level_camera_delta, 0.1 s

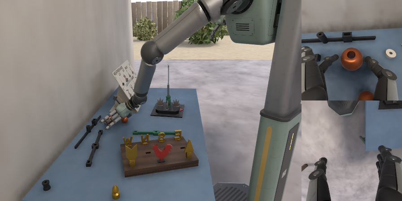R 488 176 1610, 0 100 0, -99 0 16, 126, tips 0 -75 145, 23 74 147, 0 74 147, -23 74 147. L -254 580 1195, -80 60 10, 20 11 97, 68, tips 0 44 145, 23 -99 133, 0 -42 147, -23 -100 131. Base. Camera 609, -1 36 93, 100 2 0

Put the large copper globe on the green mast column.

R500500500 L500500500500500500492t500495500i500496496m500505500r500498498 B500500500
